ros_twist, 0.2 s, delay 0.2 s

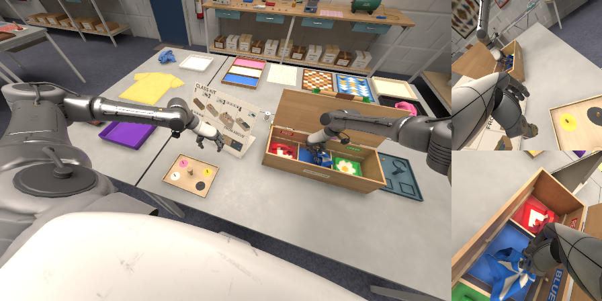R 709 -267 84, 1 -44 -90, -2 90 -44, 0, tips 17 40 135, 25 54 135, 7 56 136, -12 52 132. L 498 242 164, 0 0 -100, -25 97 0, 65, tips 12 -11 134, 25 -91 135, 7 -91 135, -11 -92 131. Base. Head 20 54. Camera 125 26 743, 54 20 -82, 34 -94 0

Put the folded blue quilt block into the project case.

right_twist: {linear: {x: -0.001, y: 0.024, z: -0.051}, angular: {x: 0.20, y: 0.02, z: 0.00}}
right_gripper: {position: 0.000}
right_thumb: {thumb_x: 0.000, thumb_y: 0.000, thumb_z: 0.000}
right_index: {index_x: 0.000, index_y: 0.000, index_z: 0.000}
right_middle: {middle_x: 0.000, middle_y: 0.000, middle_z: 0.000}
right_ring: {ring_x: 0.000, ring_y: 0.000, ring_z: 0.000}
left_twist: {linear: {x: 0.000, y: 0.000, z: 0.000}, angular: {x: 0.00, y: 0.00, z: 0.00}}
left_gripper: {position: 0.065}
left_thumb: {thumb_x: 0.000, thumb_y: 0.000, thumb_z: 0.000}
left_index: {index_x: 0.000, index_y: 0.000, index_z: 0.000}
left_middle: {middle_x: 0.000, middle_y: 0.000, middle_z: 0.000}
left_ring: {ring_x: 0.000, ring_y: 0.000, ring_z: 0.000}
cmd_vel: {linear: {x: 0.000, y: 0.000}, angular: {z: 0.00}}
head: {pan: 0.00, tilt: 0.00}
